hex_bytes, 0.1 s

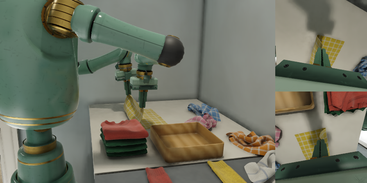R 22 313 1042, -5 100 2, -95 -5 -31, 1. L -46 314 1260, 10 99 0, 95 -10 31, 3. Base. Camera 1222, 0 24 97, 100 -1 0

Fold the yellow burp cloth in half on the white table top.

80175D81A7F6806803FFF7FF8968327E5801804F37800800800
